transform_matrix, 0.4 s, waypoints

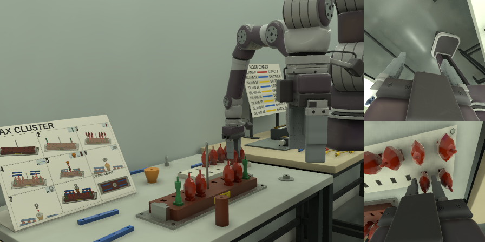R 261 -523 882, 0 0 -100, -66 -75 0, 37. L 240 408 1093, 1 -1 -100, 0 -100 1, 94. Base. Camera 425 1041 1222, 3 -99 -12, -100 -3 -3
right matrix: 0.752 -0.659 0.003 0.261 -0.659 -0.752 -0.001 -0.523 0.003 -0.001 -1.000 0.882; gripper: 0.037
left matrix: 1.000 -0.001 0.007 0.240 -0.001 -1.000 -0.007 0.408 0.007 0.007 -1.000 1.093; gripper: 0.094
base: 0.000 0.000 0.000

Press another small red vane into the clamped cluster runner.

right gripper: 0.000
left matrix: 1.000 -0.001 0.006 0.240 -0.001 -1.000 -0.007 0.408 0.006 0.007 -1.000 1.093
